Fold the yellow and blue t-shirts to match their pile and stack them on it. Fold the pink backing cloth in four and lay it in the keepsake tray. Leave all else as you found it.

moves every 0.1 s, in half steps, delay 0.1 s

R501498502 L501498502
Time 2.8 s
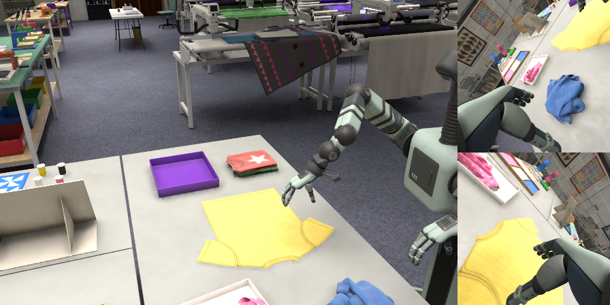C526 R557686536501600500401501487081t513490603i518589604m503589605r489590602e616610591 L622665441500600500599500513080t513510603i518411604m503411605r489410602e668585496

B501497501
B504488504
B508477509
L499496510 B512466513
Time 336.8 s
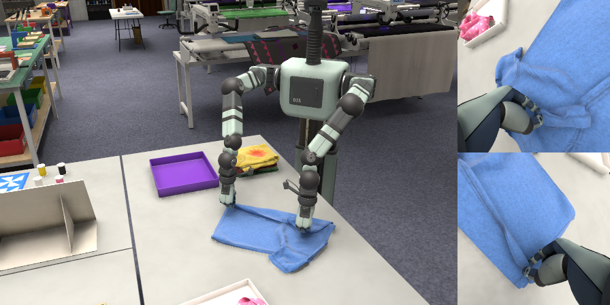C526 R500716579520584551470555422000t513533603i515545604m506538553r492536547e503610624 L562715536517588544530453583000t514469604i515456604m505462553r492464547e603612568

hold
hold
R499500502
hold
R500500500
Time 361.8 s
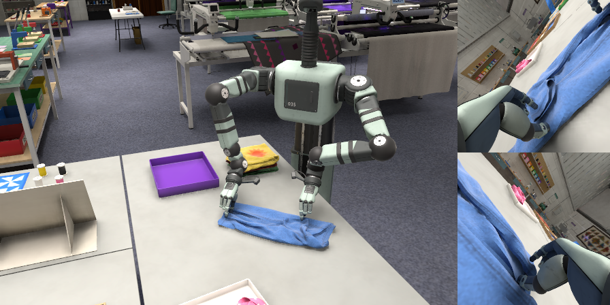C526 R495716566488595470464468412019t513517605i513562606m506537562r492534556e487612616 L566713554492598480538522590019t512483604i513439605m506463562r492466556e629644554

R506466514517500493500t500501500 L494468498514508494500
R506458514517500493500 L494462498514510494500e498456487
R504452514517500493500 L492456498515510492500e486442483
R505446512517500493500 L487452496515508492500e484438483
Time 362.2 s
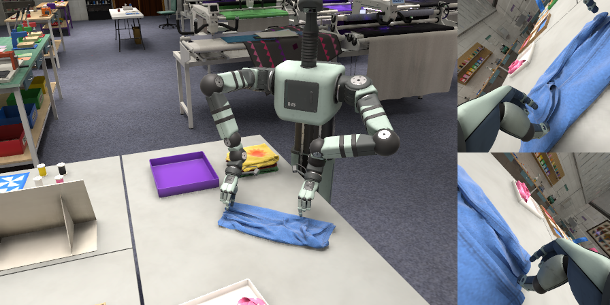C526 R497709569493598483462482409019t513518605i513561606m506537562r492534556e483604621 L565707553495599491545511589019t512483605i513439605m506463562r492466556e630637551

R503444511516500495500 L485454493512508493500e491442487
R502464507509500497500 L490470497507506496500e495464494
hold
hold
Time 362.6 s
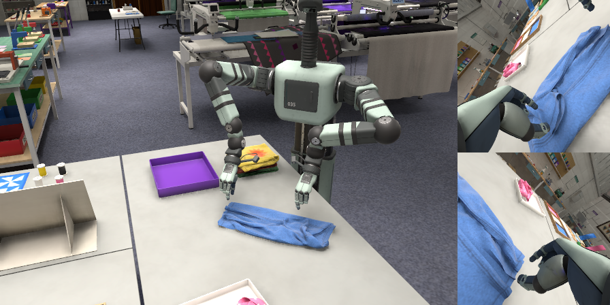C526 R497699571498600493462493408018t513518605i513561606m506537562r492534556e482593624 L562698552499600500550501586019t512483605i513439605m506463562r492466556e628626548

hold
hold
hold
L501500502
R501498502
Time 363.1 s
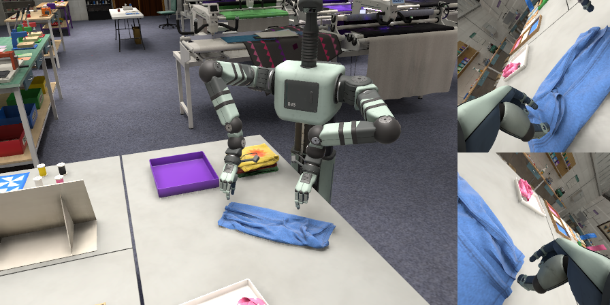C526 R497699571498600493462493408018t513518605i513561606m506537562r492534556e482593624 L562698552499600500550500586019t512483605i513439605m506463562r492466556e628626548

hold
hold
R498494480502494501500 L480492483500506500500
R496488459502490499500 L459488464500512500500
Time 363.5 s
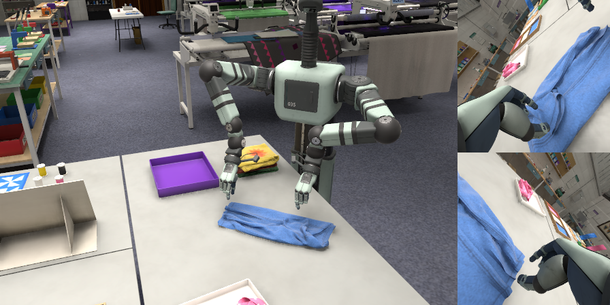C526 R497699571498600494462493408018t513518605i513561606m506537562r492534556e482593624 L562698552500600500551500586019t512483605i513439605m506463562r492466556e628626548

R496486451502490499500 L451486454500516500500
R496486453502490499500 L452486452500516500500
R496486453502490501500 L451486454500516500500
R495486455502490501500 L451486456500516500500e481498500
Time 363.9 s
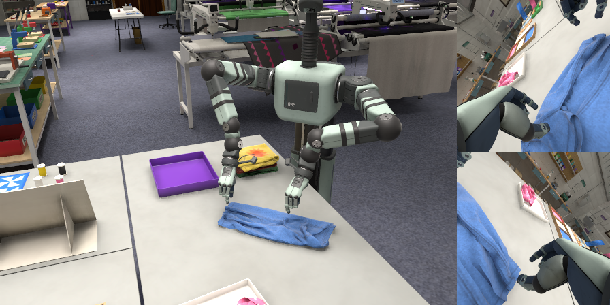C526 R496696560499600496470496405018t513518605i513561606m506537562r492534556e484592623 L551696541500600500560500580019t512483605i513439605m506463562r492466556e628624548

R496488457502488499500 L451486456499516502500e479500502
R495488455502488499500 L450486458499516502500e472498502
R494488452502490501500 L450486458499516502500
R496488453502490501500 L450486458500516500500
